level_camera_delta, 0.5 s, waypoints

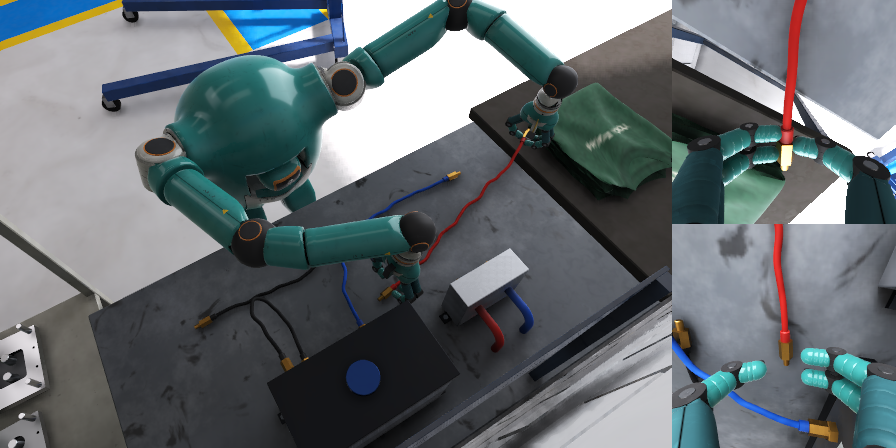R 74 949 408, -15 99 -2, 65 9 -76, 33, tips 0 -26 129, 12 24 130, -12 24 130. L 466 963 833, -1 99 15, -85 -9 52, 10, tips 0 16 129, 12 -10 130, -12 -12 130. Base. Camera 998, -4 86 52, 100 5 0

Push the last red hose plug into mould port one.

R501514501500500500501t500500500i500501500m500500500 L500500500500500500490t500484490i500514491m500513493 B500500500
